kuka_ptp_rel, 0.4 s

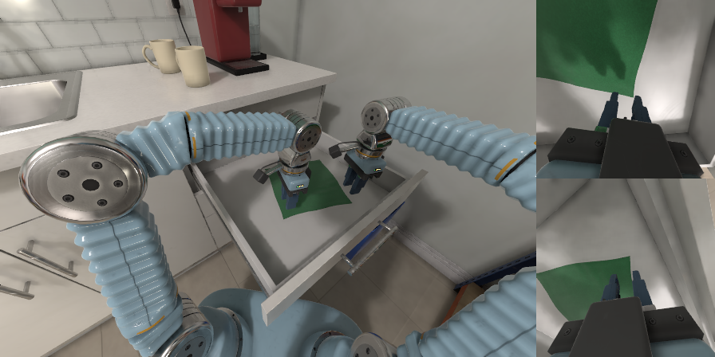R joints 15 16 40 94 -28 84 97, 467 -175 697, 0 0 -100, -92 -40 0, 26. L joints -26 18 17 101 -20 78 -13, 391 10 684, 0 1 -100, -90 -44 0, 27. Torso joints 184. Camera 54 13 1092, 71 12 -69, 17 -99 0

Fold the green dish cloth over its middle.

R: PTP_REL {A1 0.10, A2 0.08, A3 -0.53, A4 1.42, A5 -0.16, A6 -1.58, A7 0.20}
L: PTP_REL {A1 -0.32, A2 0.88, A3 0.29, A4 -0.21, A5 -0.24, A6 -0.11, A7 -0.64}
